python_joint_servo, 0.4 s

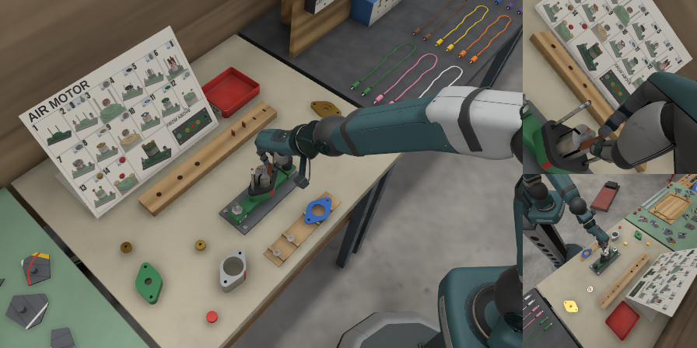R joints 42 16 118 2 -8, 474 -362 156, 4 -15 -99, 80 -58 12, 1, tips 16 35 124, 16 56 126, 6 45 65. Torso joints 630. Base. Camera 514 238 964, -2 -58 -82, -100 3 0
arm.servo_j([0.737, 0.283, 2.055, 0.030, -0.140])
arm.gripper.move(0.001)
arm.move_thumb(0.016, 0.035, 0.124)
arm.move_index(0.016, 0.056, 0.126)
arm.move_middle(0.006, 0.045, 0.065)
torso.move(0.630)
base.move(0.000, 0.000, 0.000)

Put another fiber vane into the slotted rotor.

arm.servo_j([0.739, 0.288, 2.058, 0.021, -0.141])
arm.gripper.move(0.000)
arm.move_thumb(0.017, 0.043, 0.122)
arm.move_index(0.017, 0.048, 0.123)
